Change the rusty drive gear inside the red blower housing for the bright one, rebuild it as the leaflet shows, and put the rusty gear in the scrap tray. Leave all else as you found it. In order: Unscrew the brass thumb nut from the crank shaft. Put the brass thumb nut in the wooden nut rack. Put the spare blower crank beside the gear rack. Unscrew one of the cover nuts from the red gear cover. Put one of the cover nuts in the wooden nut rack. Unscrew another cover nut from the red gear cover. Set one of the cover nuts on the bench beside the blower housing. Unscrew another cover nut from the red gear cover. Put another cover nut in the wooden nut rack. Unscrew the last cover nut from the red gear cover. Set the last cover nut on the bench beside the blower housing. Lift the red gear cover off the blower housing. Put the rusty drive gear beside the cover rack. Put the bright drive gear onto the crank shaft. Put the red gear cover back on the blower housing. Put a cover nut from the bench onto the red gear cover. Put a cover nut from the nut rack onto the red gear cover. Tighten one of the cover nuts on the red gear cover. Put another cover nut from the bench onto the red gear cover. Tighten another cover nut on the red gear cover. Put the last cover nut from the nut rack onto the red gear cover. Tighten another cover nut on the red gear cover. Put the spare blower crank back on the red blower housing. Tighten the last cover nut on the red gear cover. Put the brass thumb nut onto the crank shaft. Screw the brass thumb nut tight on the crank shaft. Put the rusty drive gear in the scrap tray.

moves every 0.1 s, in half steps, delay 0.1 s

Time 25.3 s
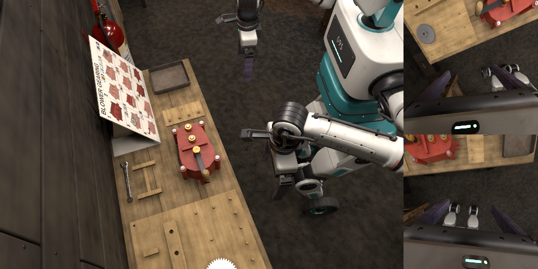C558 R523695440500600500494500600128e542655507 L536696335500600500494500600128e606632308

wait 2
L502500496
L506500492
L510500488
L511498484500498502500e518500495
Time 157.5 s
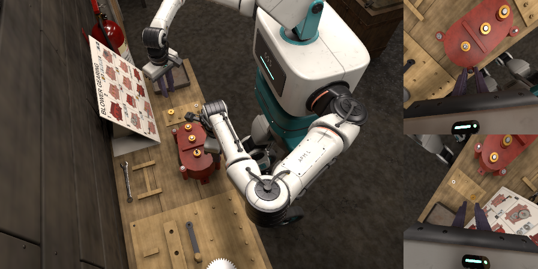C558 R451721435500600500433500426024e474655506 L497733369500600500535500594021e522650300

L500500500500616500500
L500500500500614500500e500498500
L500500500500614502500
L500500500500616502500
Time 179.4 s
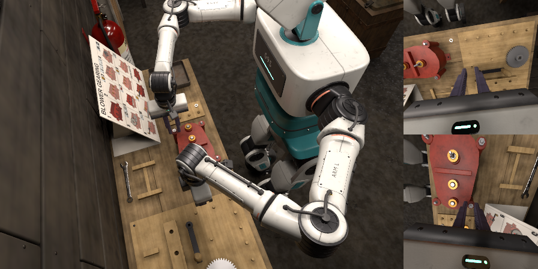C558 R457733399500600500403500476021e465660473 L483721328500600501530500405024e545647285

hold
hold
hold
hold
R502500500500490500500
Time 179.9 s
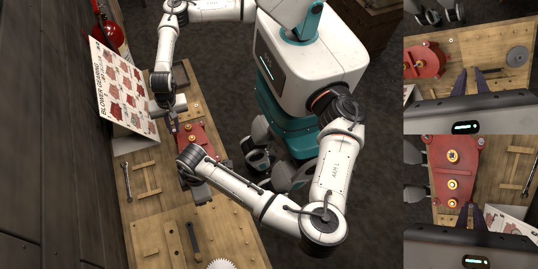C558 R456733398499600500403499476014e465660473 L483722327500600501530500405024e545647285

R502500500500450500500
R502500500500406498500
R500500500500386500500
R500500500500384500500
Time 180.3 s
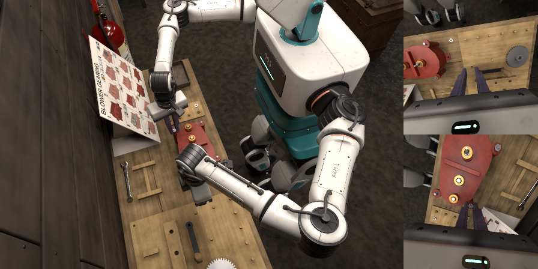C558 R456733398500600500418500442014e465660473 L483721328500600501530500405024e545647285

R500500500500384500500
R500500500500382500500
R500500500500382500500
R500500500500384500500
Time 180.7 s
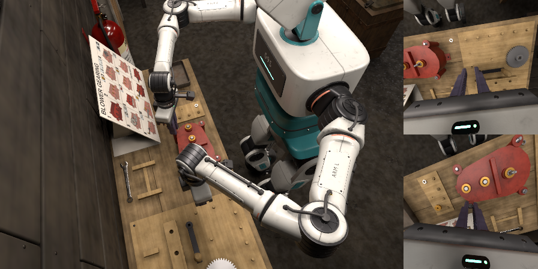C558 R457733399500600500493500400014e465660473 L483721328500600501530500405024e545647285

R500500500500384500500e500490502
R500500500500384500500
R500500500500382500500
R500500500500382500500
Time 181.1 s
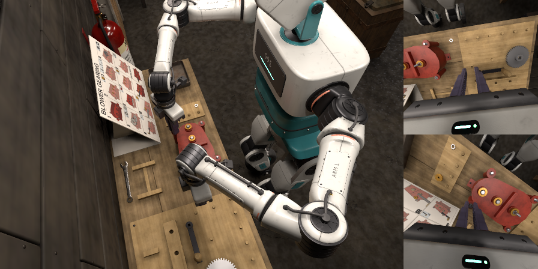C558 R457733399500600500573500431014e465659473 L483721327500600501530500405024e545647285

R500500500500384500500
R500500500500384500500
R500500500500382500500
R500500500500382500500
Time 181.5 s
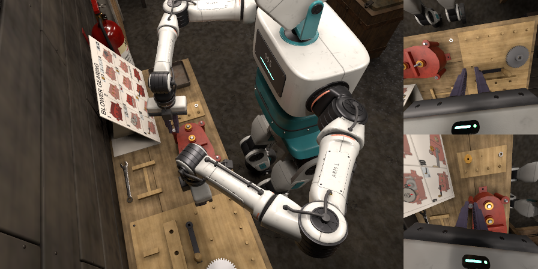C558 R456733399500600500599500513014e465660473 L483721328500600501530500405024e545647285

R502500500500384500500
R502500500500384500500
R502500500500382500500
R502500500500382500500
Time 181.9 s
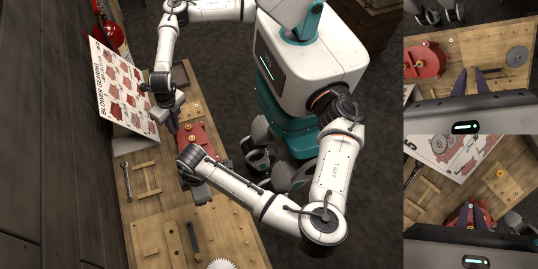C558 R456733399500600500553500585014e465660473 L483722327500600501530500405024e545647285

R502500500500384500500
R502500500500384500500
R502500500500382500500e500492502
R502500500500382500500
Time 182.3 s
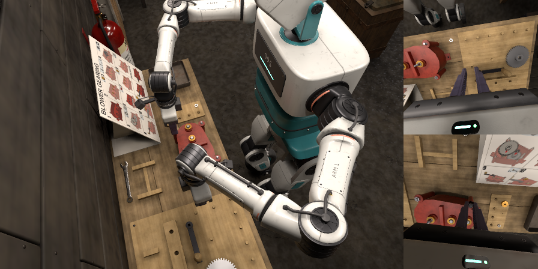C558 R456733399499600500467500595014e465660473 L483722327500600501530500405024e545647285

R502500500502384500500
R502500500502392500500
R502500500500432498500
R502500500500476498500
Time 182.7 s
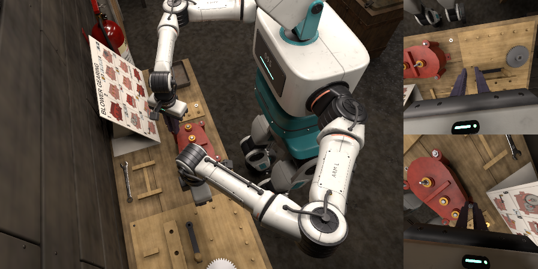C558 R456733398499600500407500537014e465659473 L483722327500600501530500405024e545647285

hold
hold
R500500500500500500514
R500500500500500500507
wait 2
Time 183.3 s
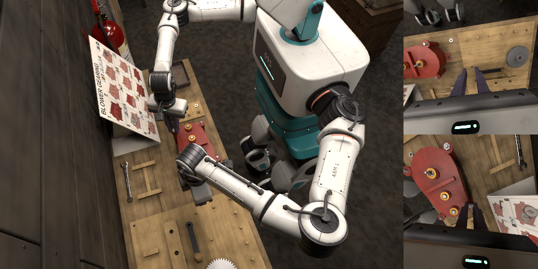C558 R456733398500600500404500526014e465659473 L483721328500600501530500405024e545647285

R500500500500508500500
R500500500500550500500
R500500500500594500500
R500500500500612500500
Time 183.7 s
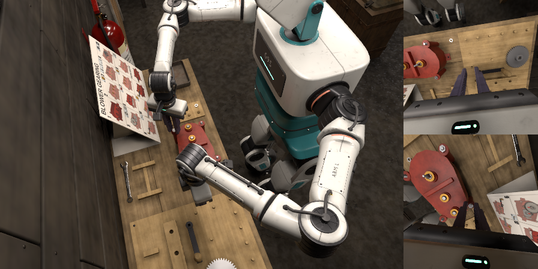C558 R457733399500600500409500542021e465660473 L483721328500600501530500405024e545647285

R500500500500616500500
R500500500500616500500
R500500500500616500500
R500500500500618500500e500492502
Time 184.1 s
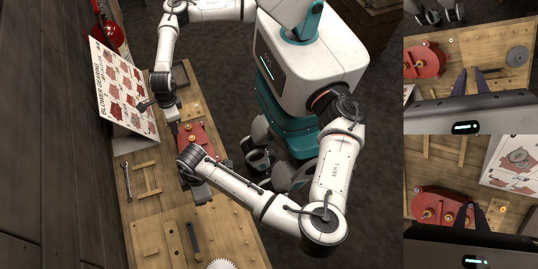C558 R457733399500600500473500596021e465660473 L483721328500600501530500405024e545647285

R500500502500618500500
R500500500500616500500
R500500500498616500500
R500500500498616500500
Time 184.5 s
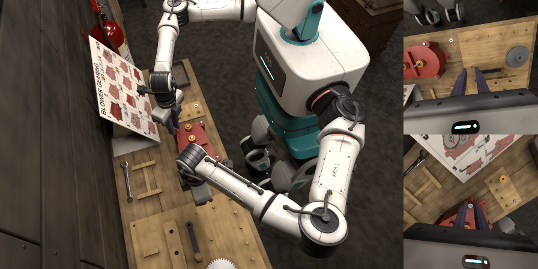C558 R457733399500600500557500582021e465659473 L483721328500600501530500405024e545647285

R500500500500618500500
R500500500500618500500
R500500500500616500500
R500500500500616500500
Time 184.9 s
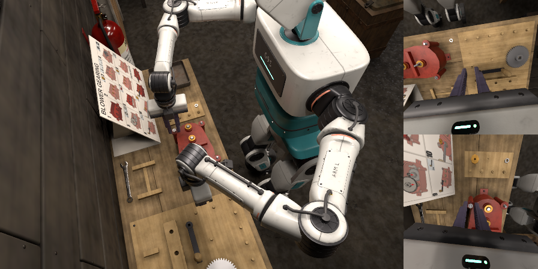C558 R457733399500600500600500507021e465660473 L483722327500600501530500405024e545647285

R500500500500616500500
R500500500500616500500e500492502
R500500500500618500500
R500500500500618500500
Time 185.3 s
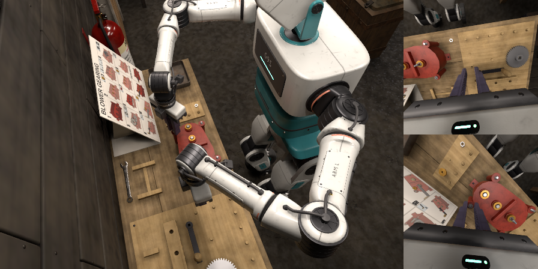C558 R457733399500600500569500428021e465660473 L483722328500600501530500405024e545647285

R500500500500616500500
R500500500500616500500
R500500500500618500500
R500500500500618500500
